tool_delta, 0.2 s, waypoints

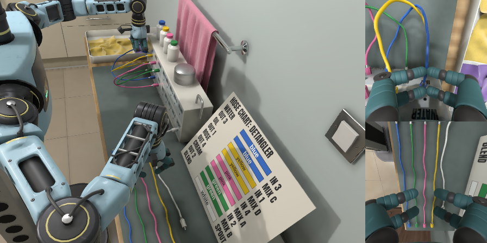R -28 682 482, 0 100 0, 94 0 34, 24, tips 19 -20 109, 19 20 109, -19 20 109, -19 -20 109. L -132 687 1152, 0 100 0, -36 0 93, 0, tips 19 8 110, 19 -7 110, -19 -7 106, -19 8 106. Base. Camera 1590, 7 69 72, 99 -10 0

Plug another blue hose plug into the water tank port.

R500500500t500500500i500501499m500500500r500499499 L498500500t500495497i500506496r500500500 B500500500
